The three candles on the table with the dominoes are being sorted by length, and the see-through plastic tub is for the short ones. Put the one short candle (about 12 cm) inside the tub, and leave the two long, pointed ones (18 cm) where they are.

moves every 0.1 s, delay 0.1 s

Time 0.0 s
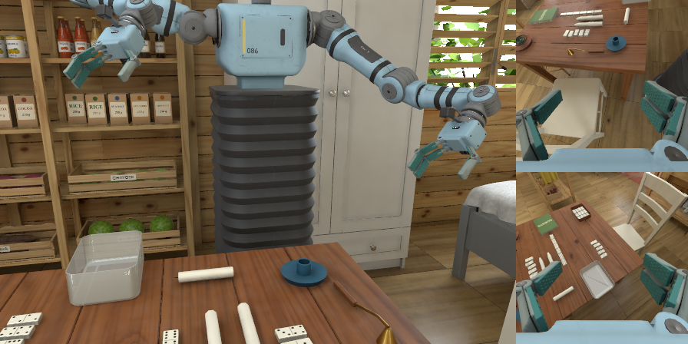C516 R417508450475565428407504536120e386452525 L601562458439568460460517590120e602515529

hold
R500502500 L500502500
R500508500e500508500 L500507500e500508500
R500515500e500516501 L500515500e500517501
R500521500e500522500 L500522500e500522500
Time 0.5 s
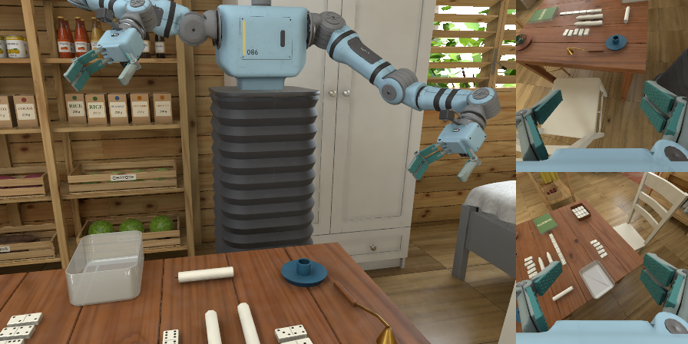C516 R417511450475565428407504536120e386453525 L601564458439568460460517590120e601516529

R500525500e500523499 L500525500e500521499
R500525500e500522498 L500525500e499520499
R500521500e500520499 L500522500e500520499
R500518501e500518500 L501519500e500520500
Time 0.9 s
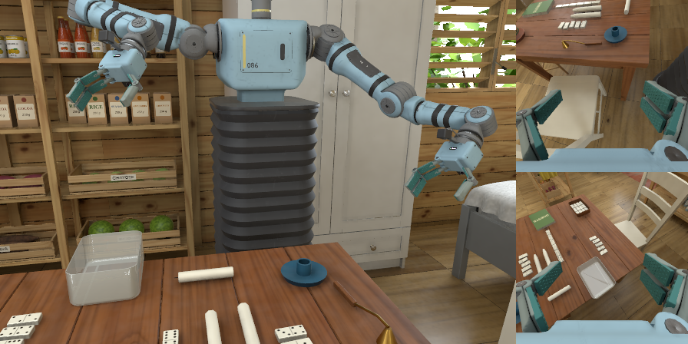C516 R417522449475565428407504536120e386463525 L601575458439568460460517590120e601525529

R500519501e500519500 L501518500e500520500
R500520500e500520500 L500519500e500520500
R500520500e500519500 L500520500e500520500
R500518500e500519500 L500519500e500520501
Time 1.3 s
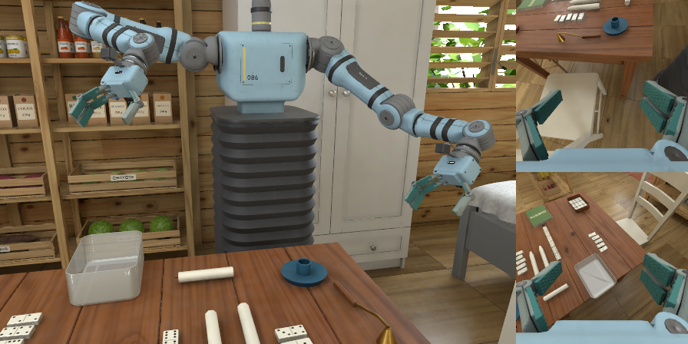C516 R417530450475565428407504537120e386472525 L601584458439568460460517590120e601534529

R500518500e500519500 L500518500e500520501
R500517500e500518501 L500517500e501520501
R500511500e500515502 L500511500e501519502
hold
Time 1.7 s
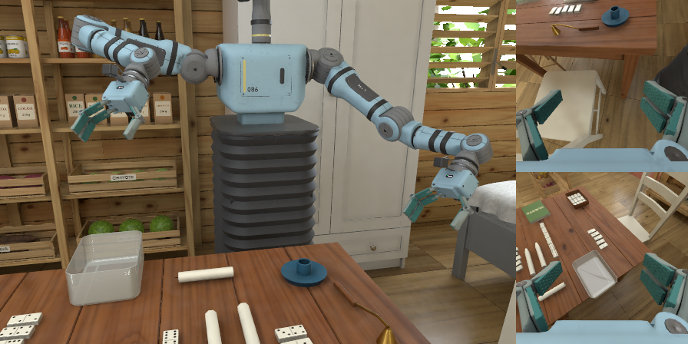C516 R417538450475565428407504536120e386480525 L601591458439568460460517590120e601543529

R500500501
L500500501
hold
hold
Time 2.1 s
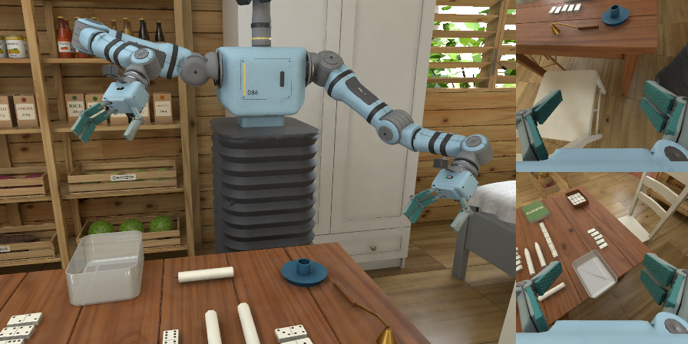C516 R417538450475565428407504537120e386482525 L601592458439568460460517590120e602545530

hold
R499500499499502497500
R497500497497507492500 L500500500
R494500495495513486500
R492500494492519479500
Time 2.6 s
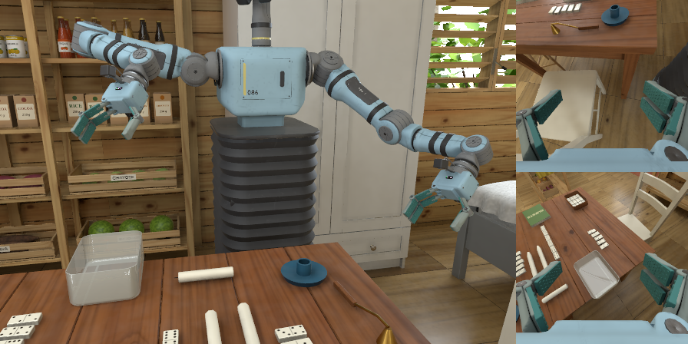C516 R416538449475565428409510541120e385484526 L601592458439568460460517590120e602545530

R491501492490525472500
R489503491489530466500
R489506490488535459500e493547502
R492509489487538455500e498554500
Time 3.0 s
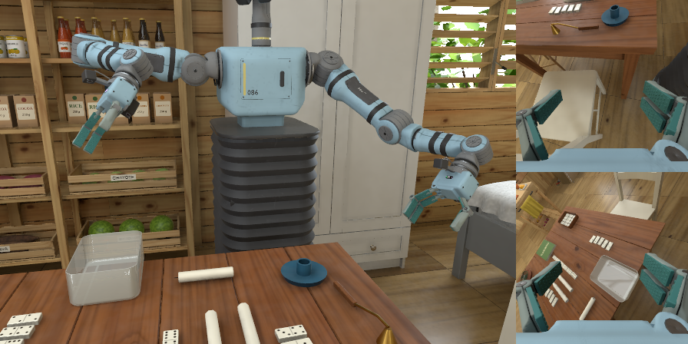C516 R412539445476565428443550565120e382494527 L601592458439568460460517590120e602545529

R496513488488541450500e504552497
R502518486490544445500e509554493
R510521485492545444500
R516525486496546444500
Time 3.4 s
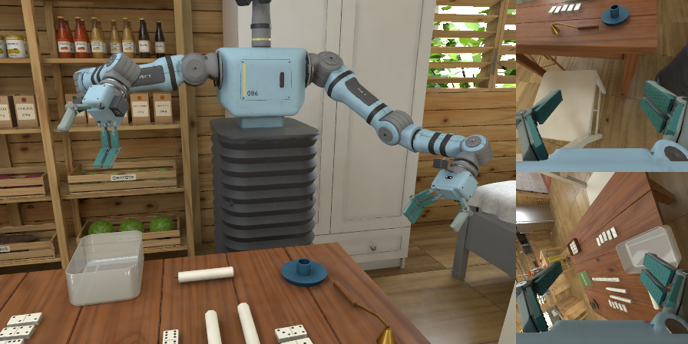C516 R410544440483570430537570561120e383517526 L601592458439568460460517590120e602546530

R519530489501547445500
R524531492506547448500
R532531494510546451500
R541529495513543454500
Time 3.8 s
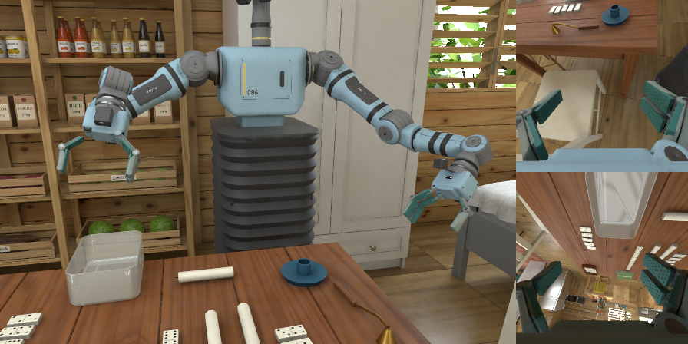C516 R419557435498578438600505504120e395538518 L601592458439568460460517590120e601545530

R547526497515540457500
R549520499517535463500
R551515500519531467500
R549510502519526472500
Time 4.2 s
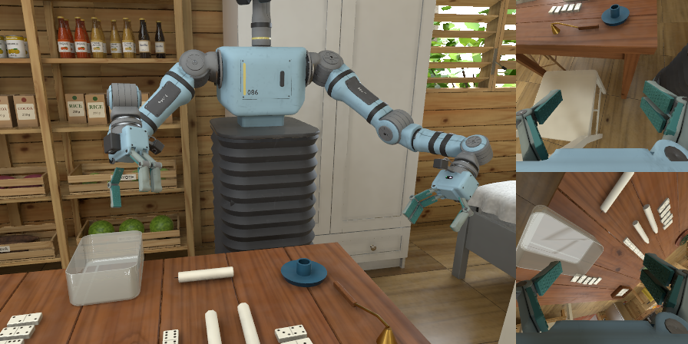C516 R439568433519586452567453442120e413551509 L601592458439568460460517590120e601545530

R544506503517522477500
R539503504515518482500
R531502504513513486500
R522501503510509490500
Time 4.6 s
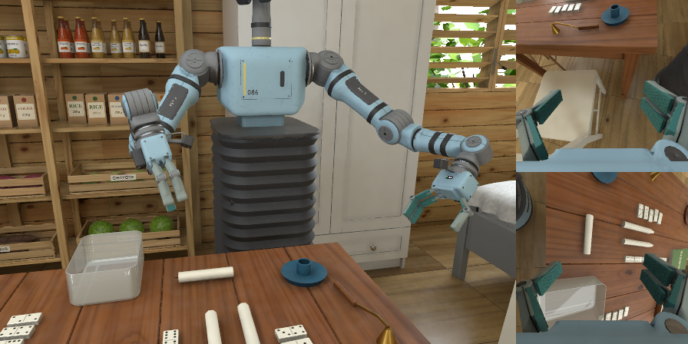C516 R459572433535587465523456413120e428555502 L601592458439568460460517590120e601545529

R512500502505505495500
R505499501
R501499501500500499500
hold
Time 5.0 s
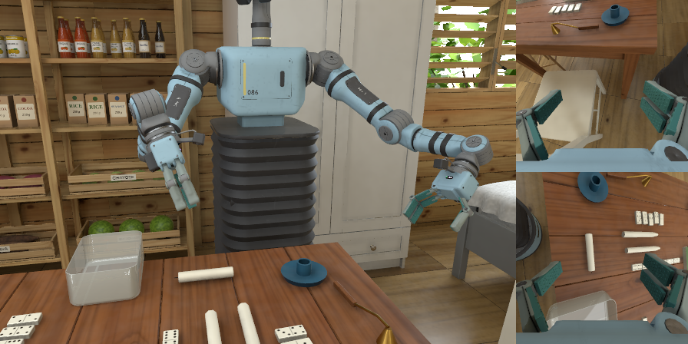C516 R465572434540587470511463408120e432555500 L601592458439568460460517590120e601545529

hold
R500512499502497498460
R501523498505495495460
R501529498507495493460
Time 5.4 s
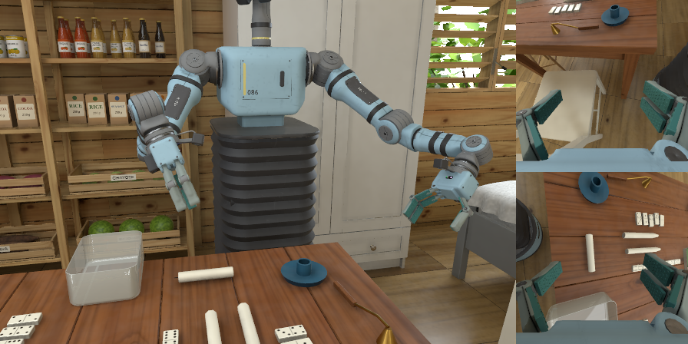C516 R465574434542586472512464407120e432555501 L601592458439568460460517590120e602545529

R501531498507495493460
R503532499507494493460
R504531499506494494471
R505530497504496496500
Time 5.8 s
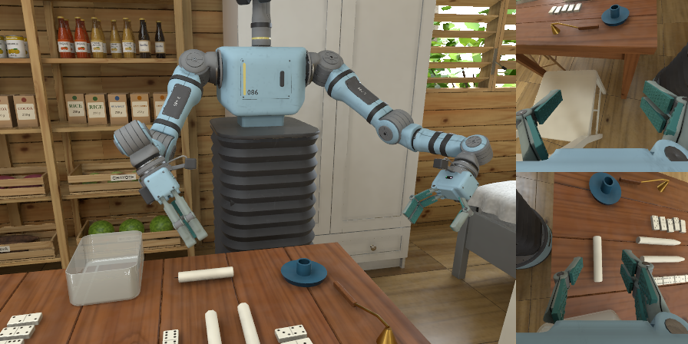C516 R466588433554583487517474405055e433554499 L601592458439568460460517590120e602545529

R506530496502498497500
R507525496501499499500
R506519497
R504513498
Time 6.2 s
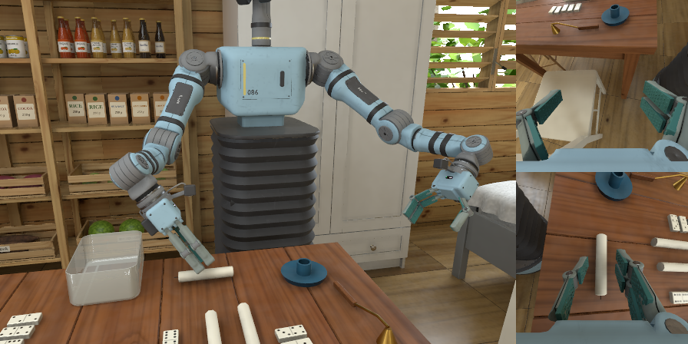C516 R469600432559580494520478405046e437552495 L601592458439568460460517590120e601545530

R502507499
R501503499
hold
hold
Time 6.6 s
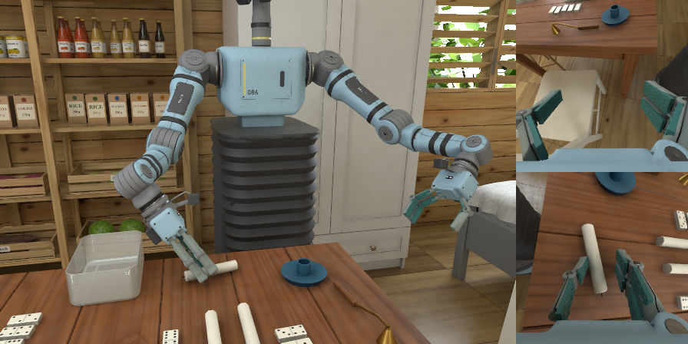C516 R471604431559581494520478405046e439552495 L601592458439568460460517590120e602545529

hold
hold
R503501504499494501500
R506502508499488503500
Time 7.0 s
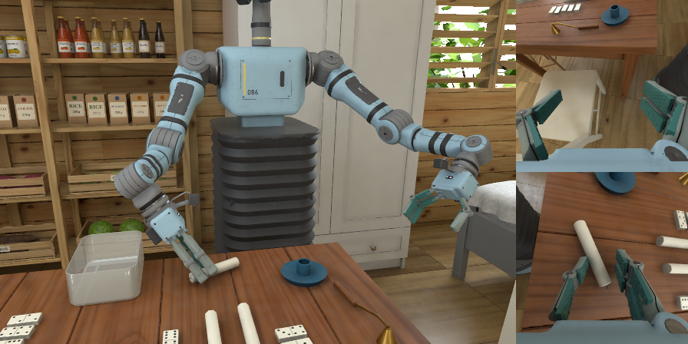C516 R471604431559581493520478405045e439552495 L601592458439568460460517590120e602545529

R506502508499486504500
R505502507499486503500
R503500504499492502500
R501501502500497501500
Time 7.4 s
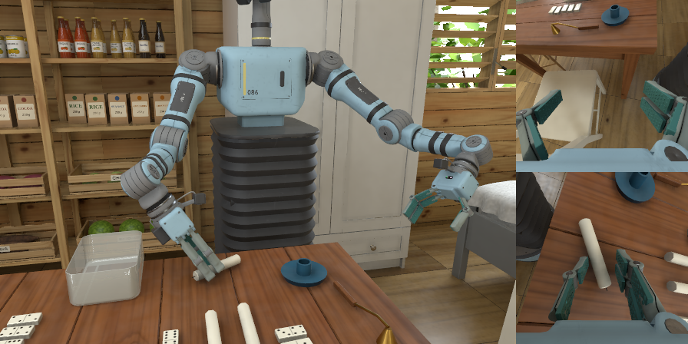C516 R473605434555583503539477411045e443550492 L601592458439568460460517590120e601545529

hold
hold
R505501506500494500500
R509501512500489500500
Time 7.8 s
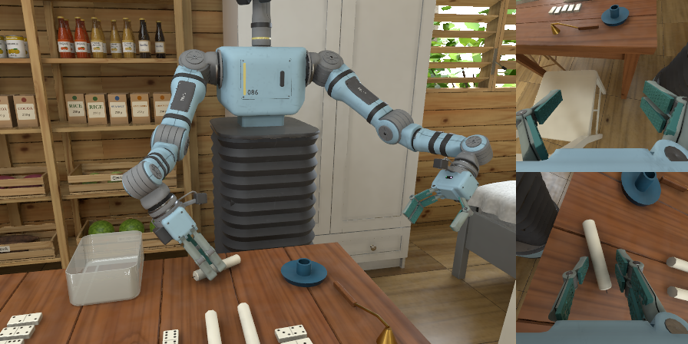C516 R473605435554584505542477412045e443549492 L601592458439568460460517590120e601545529

R508501510499488500500
R505501506499490500500
R503501503500495500500
R501501501
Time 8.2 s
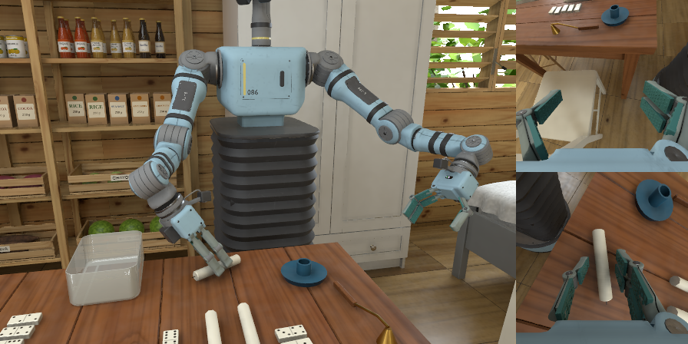C516 R476605439553584512556477420045e446549491 L601592458439568460460517590120e601545529

R500501500500500500500
R500500500500500500460
R500500500500500500460
R500500500500500500460
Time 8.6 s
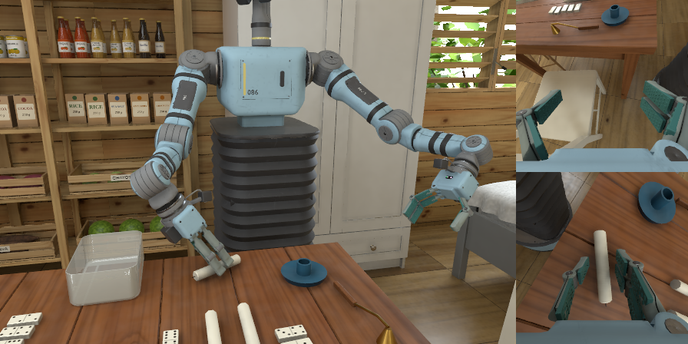C516 R476605439552584513557477421045e446548491 L601592458439568460460517590120e602545529

R500500500500500500465
hold
hold
hold
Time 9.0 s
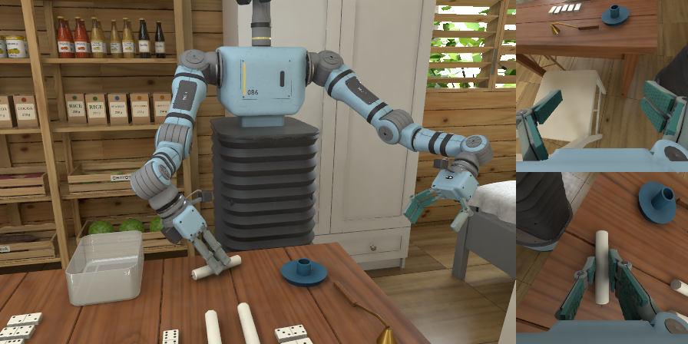C516 R476605439552584514557477421021e446548491 L601592458439568460460517590120e602545529

hold
R499491499
R496481499
R490473500500501500500
R484468499501504499500
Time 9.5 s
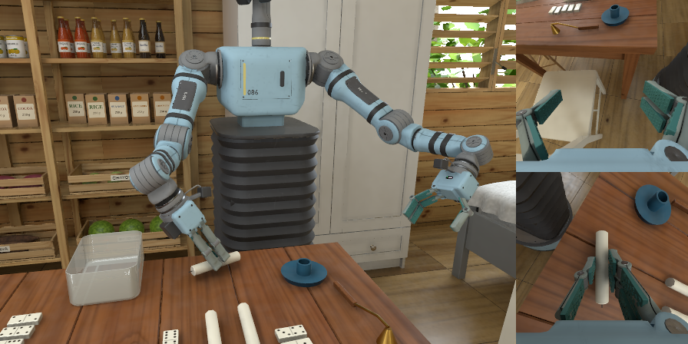C516 R475601438552585513557477421020e445549491 L601592458439568460460517590120e601545529

R483475498501509499500
R484483498501514499500
R484488498501517499500
R484490497501517499500
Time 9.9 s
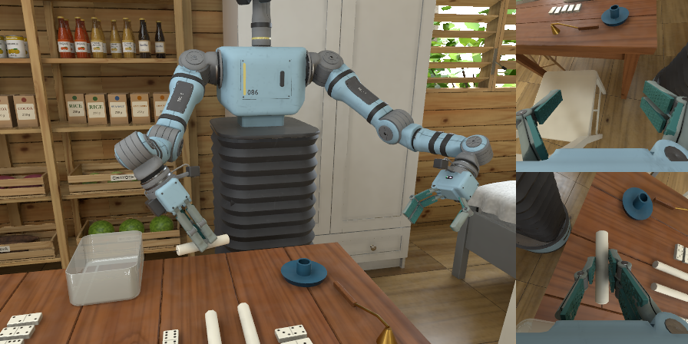C516 R469590438553585505546477414020e438550494 L601592458439568460460517590120e601545529

R483491497501517499500
R482492498501517500500
R482493498500517500500
R482494497500517499500
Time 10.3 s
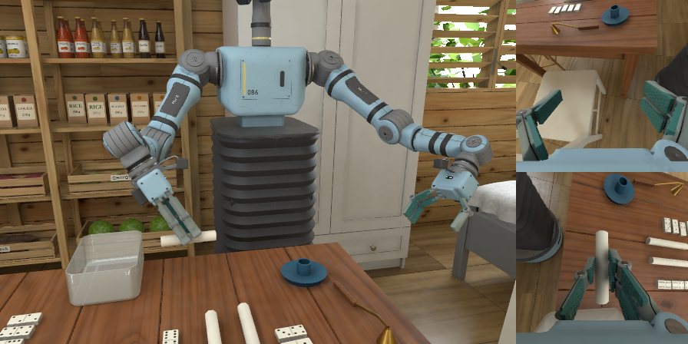C516 R461586436553584492522477405020e429553499 L601592458439568460460517590120e602545529

R481494497500517499500
R480495497500518500500
R481496497500518500500
R481496497500517500500
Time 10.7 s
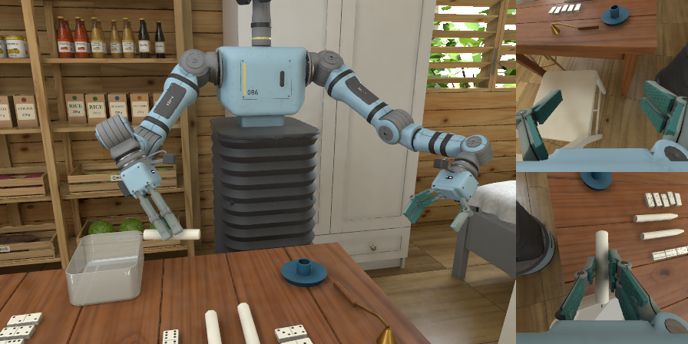C516 R453583435549584478496477403020e421554505 L601592458439568460460517590120e602545529

R481497497500517500500
R480497497500517500500
R480498497500517500500
R480498497500517500500
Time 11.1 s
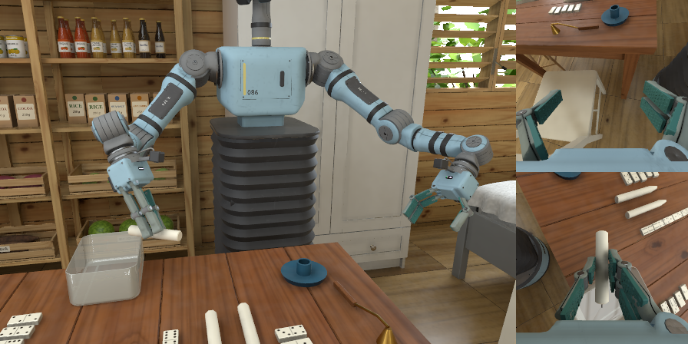C516 R444582434542584466470477407020e414553510 L601592458439568460460517590120e602545529

R481498497500517500500
R480499497500517500500
R480499498500517500500
R480499498500517500500
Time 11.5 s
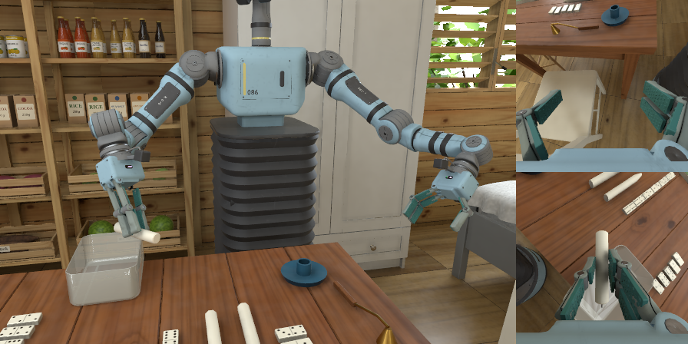C516 R435581432532584457447478418020e408551514 L601592458439568460460517590120e602545529

R480500497500517501500
R481500497500517501500
R483500498500516500500
R485500498500513500500
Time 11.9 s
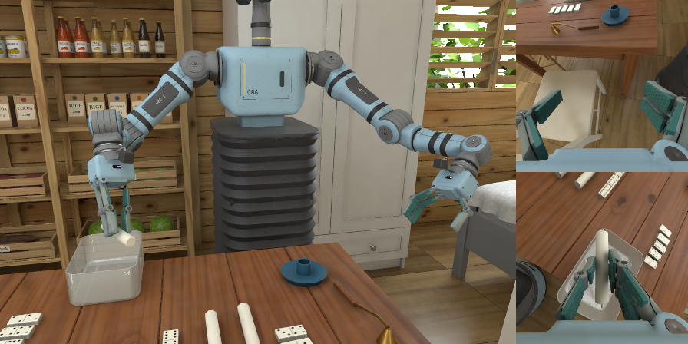C516 R427581431519584450427478435020e405550517 L601592458439568460460517590120e602545529

R489500499500509501500
R494500500500506501500
hold
R499500500
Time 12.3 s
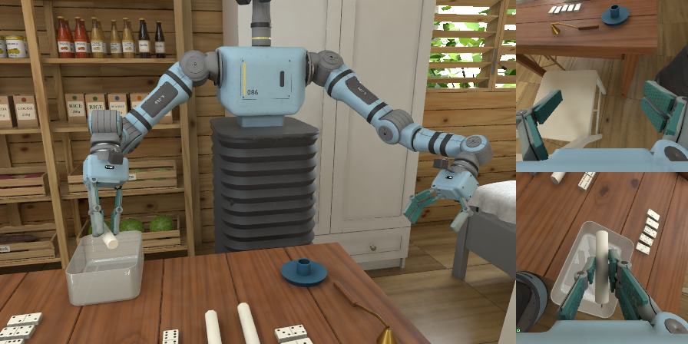C516 R422581431511584448418478447020e404550517 L601592458439568460460517590120e602545529

hold
R500499500
R500500500
R500507500
R501515501
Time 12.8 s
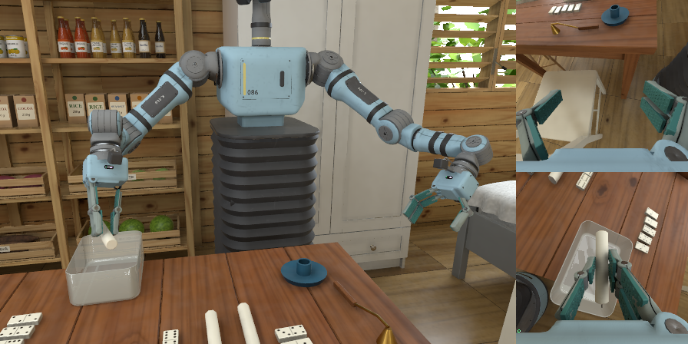C516 R421581431511585448418478447020e404550517 L601592458439568460460517590120e601545529

R501523502
R500528501
R500530501499500500500
R500529501
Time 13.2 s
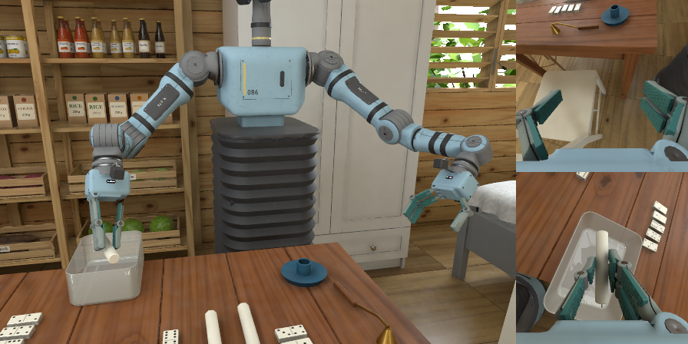C516 R422591431511585448418478447020e407553519 L601592458439568460460517590120e602545529

R500525501
R500519501500500500500
R500512501
R500508501
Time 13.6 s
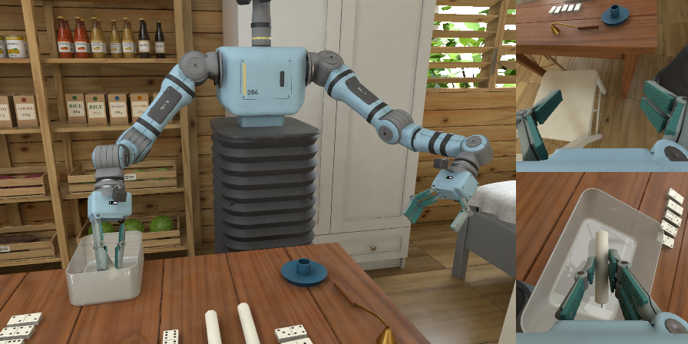C516 R422602431511584447418478447020e410557521 L601592458439568460460517590120e602545529

hold
hold
hold
hold
R500500500500500500519
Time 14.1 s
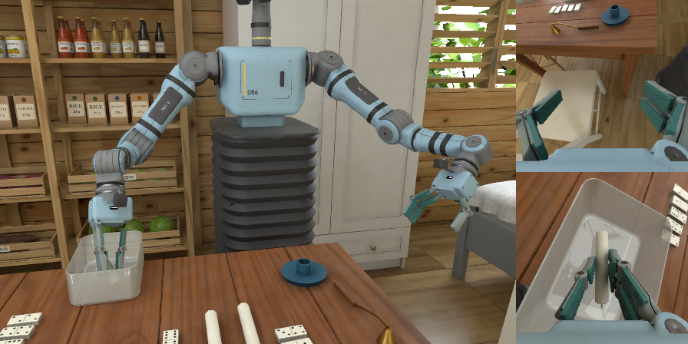C516 R422604431511584447418478447020e411558521 L601592458439568460460517590120e602545529

hold
hold
hold
R500498500
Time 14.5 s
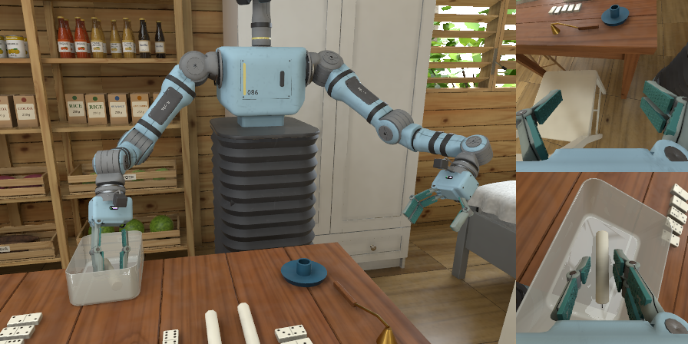C516 R422604431511584447418478447040e411558521 L601592458439568460460517590120e601545529

R500488500
R500476501
R500464503
R500455505
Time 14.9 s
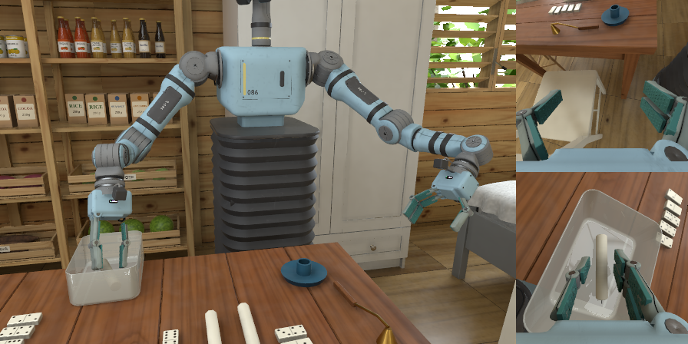C516 R422599431511584447418477447040e409556521 L601592458439568460460517590120e601545529

R500452507
R500456509501500500540
R500466509501499499540
R500480506501499499540
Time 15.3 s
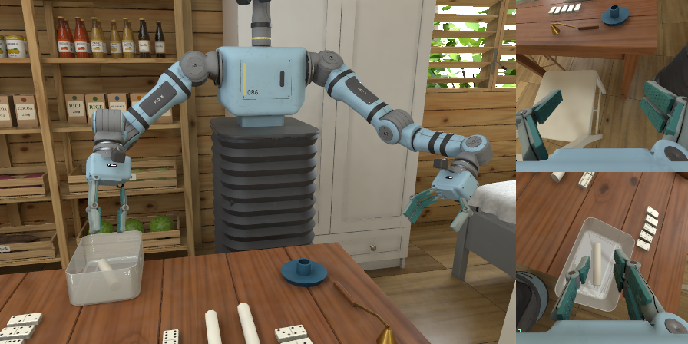C516 R422579434510584447418477448042e400547520 L601592458439568460460517590120e601545529

R500492503500500499540
R501497501500500500540
R501499500500499500526
R500500500
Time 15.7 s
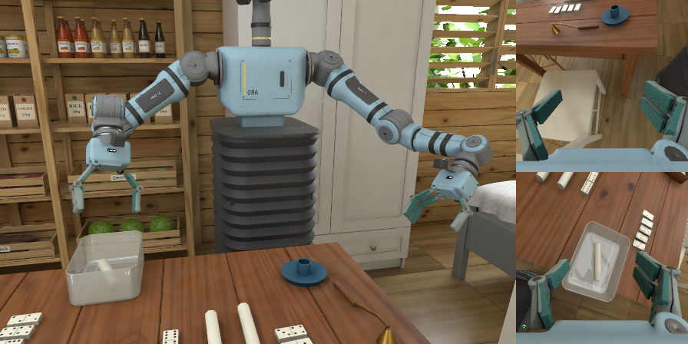C516 R422573436511584447418477447111e397544521 L601592458439568460460517590120e601545529

hold
hold
hold
hold
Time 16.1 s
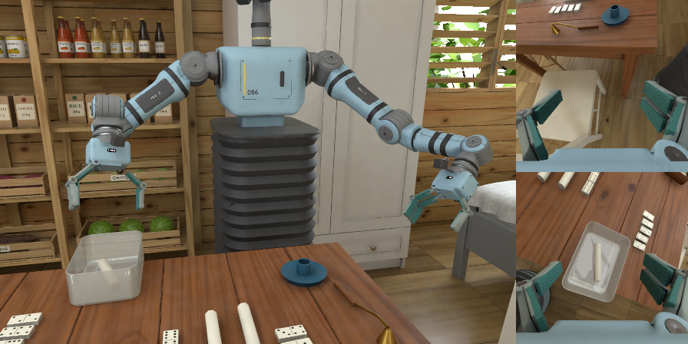C516 R422573436511584447419477447120e397544521 L601592458439568460460517590120e601545529

hold
hold
hold
hold
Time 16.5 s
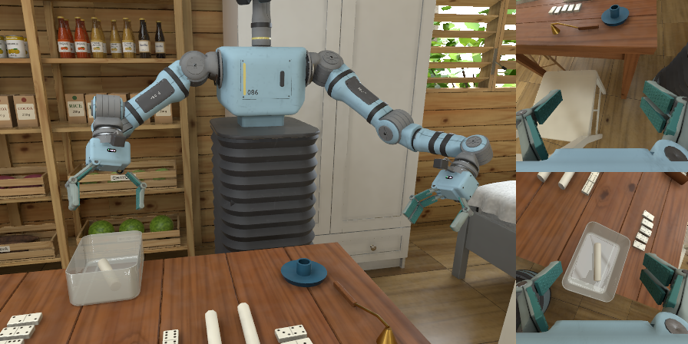C516 R422573436511584447419477447120e397543521 L601592458439568460460517590120e602545529

hold
hold
hold
hold
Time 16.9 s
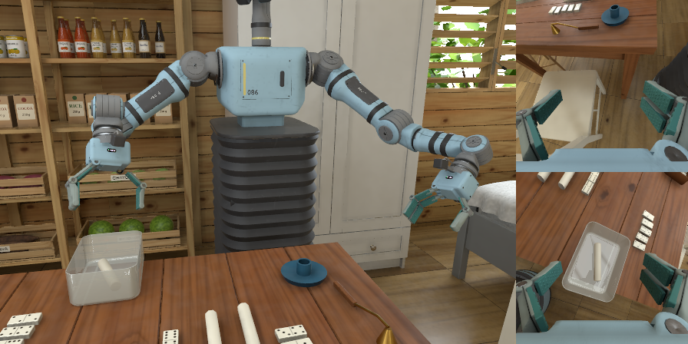C516 R422573436511584447419477447120e397543521 L601592458439568460460517590120e602545529

done
